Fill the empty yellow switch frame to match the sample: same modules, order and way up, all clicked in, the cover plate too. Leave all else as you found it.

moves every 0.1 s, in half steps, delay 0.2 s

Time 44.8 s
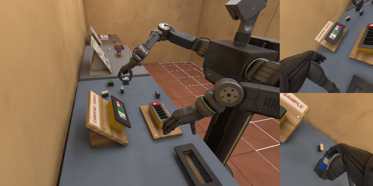C531 R481600460501600499400501500039t513514604i520565605m505565605r492536547l482535543e542535525 L536590341499600500599501485080t513510603i518411604m503410605r489410602l476412586e630544311

R572496425500486500500e486490465
R572496425500484500500e485488461
R570494423498484500500e485488455
R565492422498486498500e484488449
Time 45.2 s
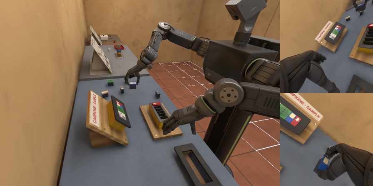C531 R493600447501600500400501491039t513514604i520565605m505565605r492536547l482535543e540533520 L536590341500600500599501485080t513510603i518411604m503410605r489410602l476412586e630544311

R564492424500488498500e484488448
R564494428500488498500e486488445
R564496430500488500500
R565498432500490500500
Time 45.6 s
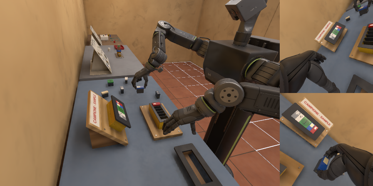C531 R504599434502600500402502483039t513514604i520565605m505565605r492536547l482535543e538530512 L536590341499600500599501485080t513510603i518411604m503410605r489410602l476412586e630544311

R566498430498492500500
R568500430498494500500e493482424
R563506434e499472420
R554512445500498500500e501478423
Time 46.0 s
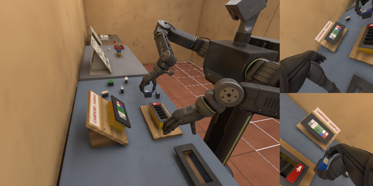C531 R515599422502600500403502477039t513514604i520565605m505565605r492536547l482535543e536529502 L536590341499600500599501485080t513510603i518411604m503410605r489410602l476412586e630544311

R543520457e499496438
R535526468e496510452
R526526479e496514464
R520522486
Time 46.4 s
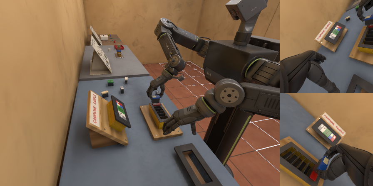C531 R525602412502600500403501476039t513514604i520565605m505565605r492536547l482535543e536525489 L536590341499600500599501485080t513510603i518411604m503410605r489410602l476412586e630544311

hold
hold
hold
hold
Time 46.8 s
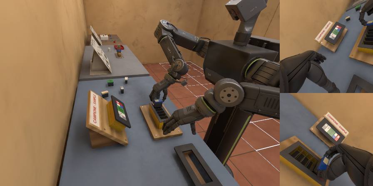C531 R528605409502600500403502476039t513514604i520565605m505565605r492536547l482535543e535527484 L536590341499600500599501485080t513510603i518411604m503410605r489410602l476412586e630544311

hold
hold
R500500504
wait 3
Rt500521495m500489497
R500498504500496500500
R500500504502494500500
R501502506502494500500
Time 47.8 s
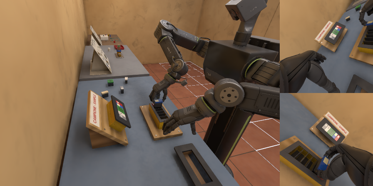C531 R527605409502600500403502476039t512514604i520565605m505565605r492536547l482535543e535527484 L536590341499600500599501485080t513510603i518411604m503410605r489410602l476412586e630544311

R502504504
R502506504
R502508502
R502508502
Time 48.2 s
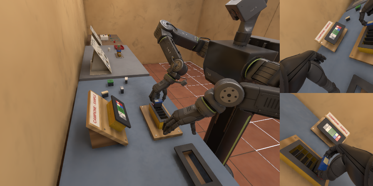C531 R527606410502600501404502473039t512513604i520565605m505565605r492536547l482535543e535528484 L536590341499600500599501485080t513510603i518411604m503410605r489410602l476412586e630544311

R500506504
R500506504
R502506504
R502508502t502521495
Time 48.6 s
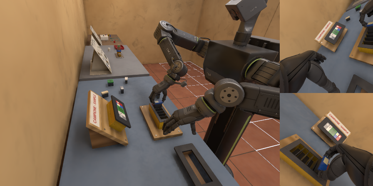C531 R527607410502600501404502473039t512513604i520565605m505565605r492536547l482535543e535529484 L536590341499600500599501485080t513510603i518411604m503410605r489410602l476412586e630544311

R502510502
R502510502
R502510502
R502510502
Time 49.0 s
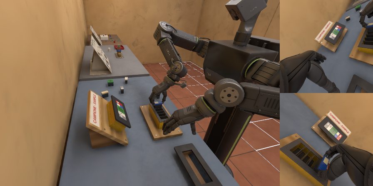C531 R527609410502600501404502473039t512514604i520565605m505565605r492536547l482535543e535530484 L536590341499600500599501485080t513510603i518411604m503410605r489410602l476412586e630544311

R502512502
R502512502
R500512502
R500512502
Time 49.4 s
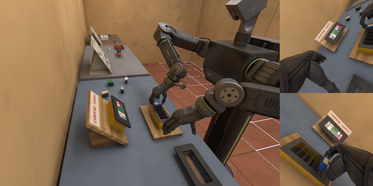C531 R527610410502600500404502473038t513514604i520565605m505565605r492536547l482535543e534531483 L536590341499600500599501485080t513510603i518411604m503410605r489410602l476412586e630544311

R500510504
hold
R500498502
R502498502
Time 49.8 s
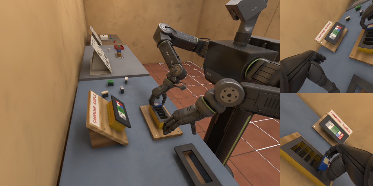C531 R527612410502600500404502473039t513513604i520565605m505565605r492536547l482535543e534532483 L536590341499600500599501485080t513510603i518411604m503410605r489410602l476412586e630544311

hold
hold
hold
hold
R500502502
